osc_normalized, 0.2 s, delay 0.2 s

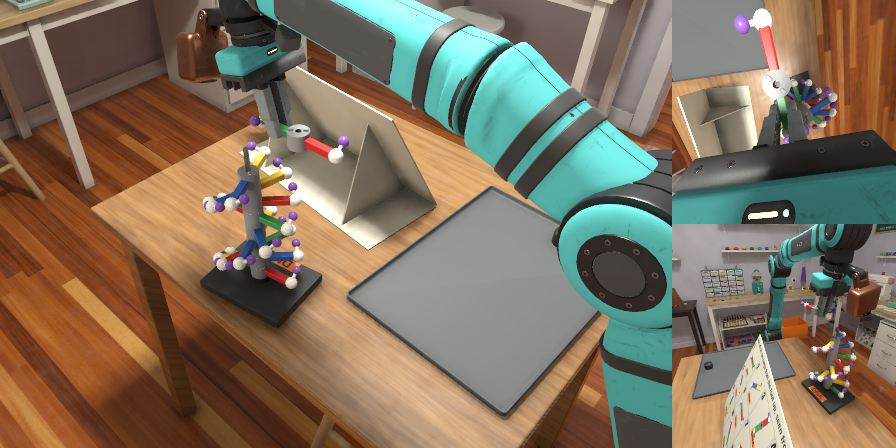R 755 163 1078, -23 -8 -97, -32 95 0, 11. Camera 107 462 1524, 64 -39 -66, -52 -86 0

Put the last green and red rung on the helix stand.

[0.105, 0.055, -0.013, -0.002, 0.000, -0.208, 1.00]
